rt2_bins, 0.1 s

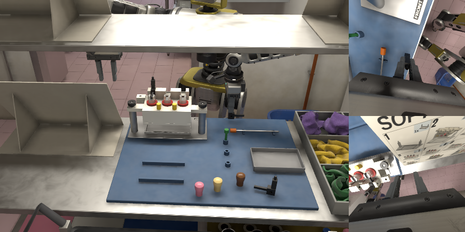R 493 -205 1111, 0 0 -100, 34 -94 0, 36. L 278 185 953, 0 0 -100, -93 -38 0, 13. Base. Camera 1380 448 1637, -77 -35 -54, -40 91 -2

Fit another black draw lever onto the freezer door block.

0 128 128 128 128 128 128 172 128 127 138 128 128 124 255 128 128 128
